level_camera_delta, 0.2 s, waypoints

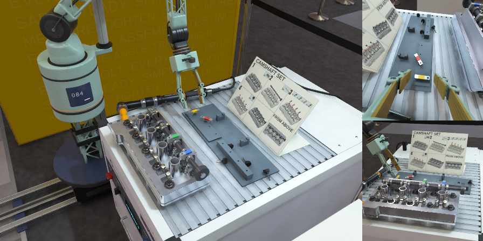R 60 908 1272, 22 86 -46, -90 0 -44, 82. Camera 995, 0 63 78, 100 0 0

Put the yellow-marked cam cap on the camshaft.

R500503499501499501500
